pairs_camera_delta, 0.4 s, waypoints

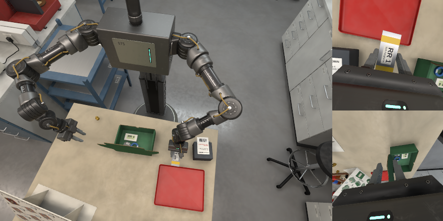R -475 150 950, 39 51 76, 10 -85 52, 30. L 64 281 1043, -6 75 66, -99 -14 7, 50. Base. Camera 2036, 0 -45 -89

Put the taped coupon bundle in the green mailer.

R: position x=+0 y=+0 z=+0 | L: position x=-33 y=-75 z=+23 rotation rx=+0.2 ry=+0.1 rz=+0.0 grip=-10
